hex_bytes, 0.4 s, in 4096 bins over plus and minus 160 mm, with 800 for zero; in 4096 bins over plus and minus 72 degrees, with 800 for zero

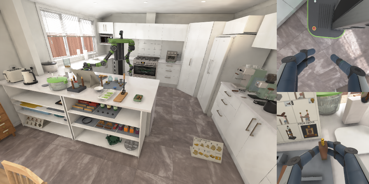R -996 674 2058, -24 57 -79, -96 0 29, 13, tips 0 -14 144, 12 16 146, -12 16 146. L -169 913 2828, 0 100 0, -58 0 82, 40, tips 0 29 145, 12 -28 146, -12 -28 146. Base. Camera 1675, 2 44 90, 100 -4 0

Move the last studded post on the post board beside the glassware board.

9527FC722800800800FFF8008008008008008008007F1806800800800800800800AF0800800800800800800800800800800800800
